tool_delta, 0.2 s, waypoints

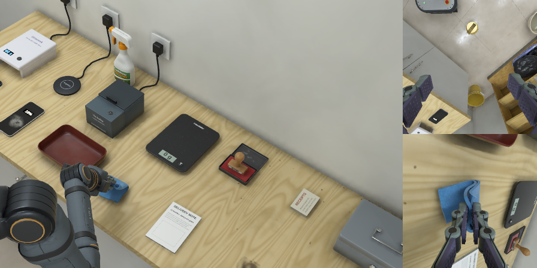R -180 1371 1015, 30 80 53, 39 -60 70, 6. L -860 1032 839, 0 100 0, -99 0 -15, 106. Camera 1431, 5 74 67, 100 -7 0

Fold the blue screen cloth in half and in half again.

R501469504482500500499 L499501501
